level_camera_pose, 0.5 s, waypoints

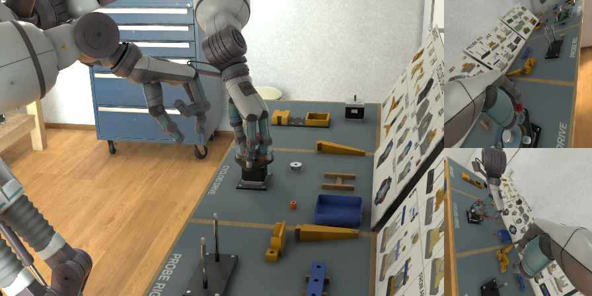R -81 433 1179, 30 95 -13, 85 -20 48, 11, tips 22 36 153, 23 81 155, 9 54 92. L 40 580 1426, 1 100 1, -56 -1 83, 16, tips 21 -39 153, 34 -75 154, 9 -75 154. Base. Camera 691, -1 37 93, 100 4 0
R480608545530595487585480548011t500500500i500500500m500500500 L510645606501600501444499583016t500500500i500500500m500500500 B500500500

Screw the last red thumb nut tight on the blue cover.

R480608545529595487585480548012t500499500m499500500 L510645606499600500485500599002t503486496i499507498m499507496
